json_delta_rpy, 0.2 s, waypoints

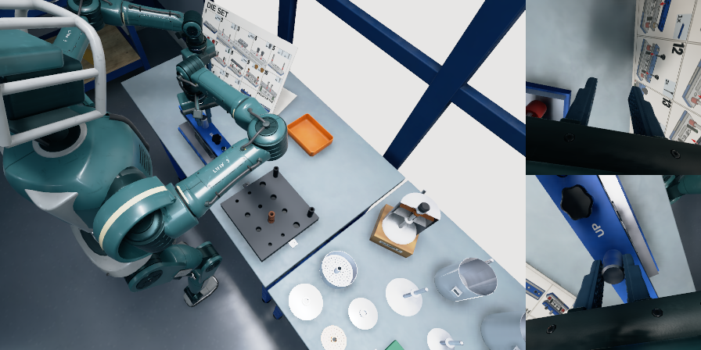R 367 54 1019, 0 1 -100, -93 37 0, 24. L 520 264 968, 0 0 -100, 99 -11 0, 40. Base. Camera 74 -530 1808, 33 34 -88, 73 -68 1

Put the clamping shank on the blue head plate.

{"right": {"position": {"x": -1.4, "y": -1.5, "z": -6.0}, "rotation": {"roll": -0.4, "pitch": 0.2, "yaw": 0.0}, "grip": 0.01}, "left": {"position": {"x": -0.1, "y": -0.9, "z": -0.3}, "rotation": {"roll": 0.1, "pitch": 0.0, "yaw": -0.4}}, "base": {"forward": -0.1, "left": -0.2, "turn_left": 0.0}}
